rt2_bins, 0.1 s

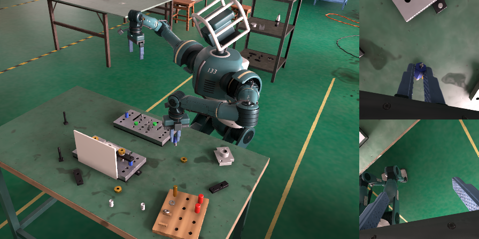R 269 -419 266, 0 0 -100, 0 -100 0, 110. L 398 166 100, -1 -1 -100, -93 37 0, 17. Base. Camera 1096 1111 1003, -50 -66 -56, -82 57 5

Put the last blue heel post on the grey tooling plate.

0 128 128 128 128 128 128 0 123 116 130 107 135 135 255 128 128 128
